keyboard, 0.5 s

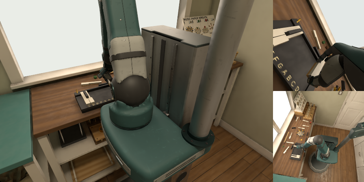R -154 457 808, 22 96 17, -63 1 77, 31, tips 15 15 124, 15 77 125, 6 45 63. Base. Camera 574, 0 54 84, 100 0 0

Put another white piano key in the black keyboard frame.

> x15 B 78 0 0.1
